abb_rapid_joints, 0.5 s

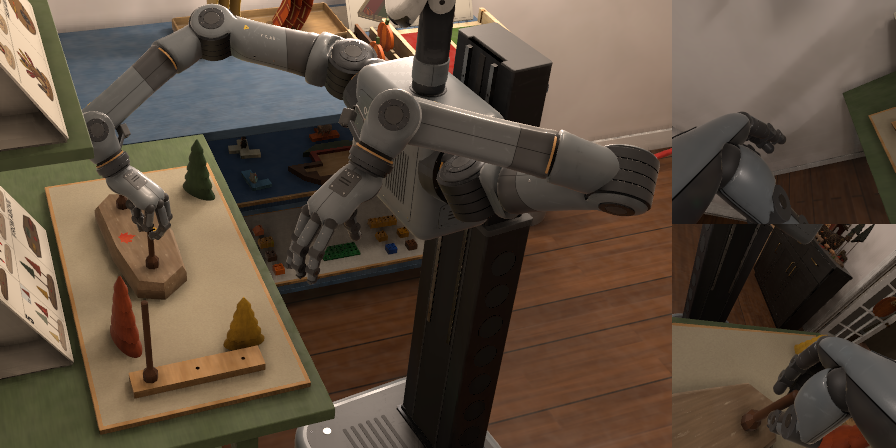R joints 85 65 -100 75 -38 81 66, 532 -190 143, 1 0 -100, -60 80 0, 17, tips 17 29 123, 25 64 125, 6 61 123, -13 42 59. L joints 67 130 -29 140 109 -75 59, 416 314 417, 0 0 -100, -96 -28 0, 96, tips 17 13 122, 29 -106 123, 6 -107 125, -18 -107 121. Torso joints 627. Camera 964 1304 1297, -40 -70 -59, -89 46 5
T_ROB_R: MoveAbsJ [84.5,64.8,-99.6,74.7,-37.6,81.0,65.6], vmax, fine, tool0;
T_ROB_R: g_MoveTo 17.0;
T_ROB_R: Set_thumb [16.9,29.0,123.1];
T_ROB_R: Set_index [25.1,64.2,124.9];
T_ROB_R: Set_middle [5.6,60.8,123.3];
T_ROB_R: Set_ring [-13.4,41.8,59.0];
T_ROB_L: MoveAbsJ [66.5,129.8,-29.1,139.8,108.9,-75.5,59.0], vmax, fine, tool0;
T_ROB_L: g_MoveTo 96.0;
T_ROB_L: Set_thumb [16.9,12.6,122.0];
T_ROB_L: Set_index [29.1,-106.0,123.5];
T_ROB_L: Set_middle [5.6,-106.9,124.6];
T_ROB_L: Set_ring [-18.0,-107.0,121.0];
Set_torso [627.0];

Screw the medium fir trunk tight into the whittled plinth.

T_ROB_R: MoveAbsJ [91.7,49.1,-103.6,64.2,-56.7,105.7,17.6], vmax, fine, tool0;
T_ROB_R: g_MoveTo 17.5;
T_ROB_R: Set_thumb [16.9,30.0,123.1];
T_ROB_R: Set_index [25.1,64.2,123.9];
T_ROB_R: Set_middle [5.6,63.8,124.3];
T_ROB_R: Set_ring [-13.3,40.3,66.1];
T_ROB_L: MoveAbsJ [66.6,129.8,-29.1,139.8,109.0,-75.6,59.0], vmax, fine, tool0;
